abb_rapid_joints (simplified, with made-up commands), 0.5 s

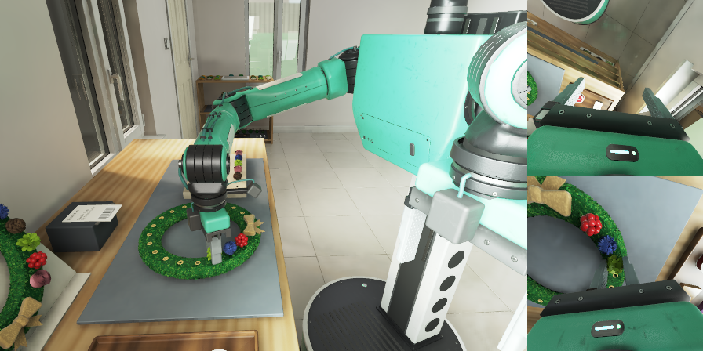R joints 73 12 -85 83 74 -90 67, 595 32 59, 0 0 -100, -6 100 0, 28. L joints 85 82 -71 127 -82 102 -135, 417 402 252, 0 0 -100, 0 100 0, 110. Torso joints 607. Base. Camera 677 544 485, -32 -84 -43, -94 35 1
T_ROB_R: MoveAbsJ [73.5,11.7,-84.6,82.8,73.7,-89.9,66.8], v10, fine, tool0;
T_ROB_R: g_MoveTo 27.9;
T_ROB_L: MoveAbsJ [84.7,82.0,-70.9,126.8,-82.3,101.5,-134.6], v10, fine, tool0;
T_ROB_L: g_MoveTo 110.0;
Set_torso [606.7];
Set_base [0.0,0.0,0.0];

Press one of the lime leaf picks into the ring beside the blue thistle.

T_ROB_R: MoveAbsJ [72.9,11.6,-84.8,82.4,73.2,-89.4,66.5], v20, fine, tool0;
T_ROB_R: g_MoveTo 0.0;
T_ROB_L: MoveAbsJ [84.7,81.9,-70.9,126.6,-82.4,101.5,-134.7], v10, fine, tool0;
Set_base [0.2,0.0,0.0];
